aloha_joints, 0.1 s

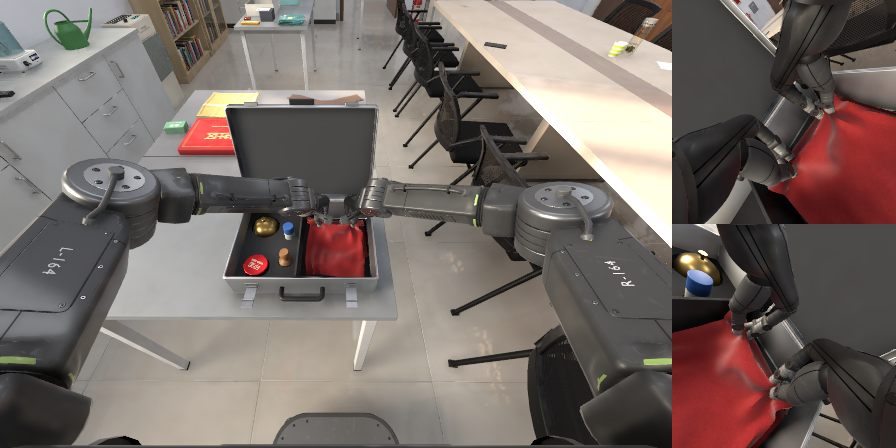R joints 78 22 -107 76 50 -40 57, 617 -45 854, 1 0 -100, 93 36 0, 0, tips 13 31 106, 23 41 105, 7 43 107, -8 36 47, -18 35 43. L joints 85 19 -118 76 55 -34 62, 617 40 855, 0 0 -100, -92 38 0, 1, tips 12 -29 105, 18 -43 106, 3 -42 106, -8 -36 47, -18 -35 43. Torso joints 757. Base. Head 0 50. Camera 132 0 1423, 64 0 -77, 0 -100 0
[1.485, 0.330, -2.066, 1.319, 0.952, -0.589, 1.083, 0.01, 0.012, -0.029, 0.105, 0.018, -0.043, 0.106, 0.003, -0.042, 0.106, -0.008, -0.036, 0.047, -0.018, -0.035, 0.043, 1.369, 0.385, -1.869, 1.331, 0.879, -0.700, 0.988, 0.00, 0.013, 0.031, 0.106, 0.023, 0.041, 0.105, 0.007, 0.043, 0.107, -0.008, 0.036, 0.047, -0.018, 0.035, 0.043, 0.757, 0.000, 0.000, 0.000, 0.000, 0.871]

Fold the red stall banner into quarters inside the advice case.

[1.560, 0.379, -2.078, 1.460, 0.936, -0.646, 1.147, 0.00, 0.015, -0.053, 0.094, 0.016, -0.030, 0.100, 0.004, -0.032, 0.099, -0.008, -0.035, 0.047, -0.018, -0.035, 0.043, 1.421, 0.439, -1.869, 1.469, 0.868, -0.767, 1.041, 0.00, 0.015, 0.057, 0.095, 0.016, 0.030, 0.100, 0.003, 0.029, 0.099, -0.008, 0.037, 0.047, -0.017, 0.034, 0.043, 0.757, 0.000, 0.000, -0.001, 0.001, 0.871]
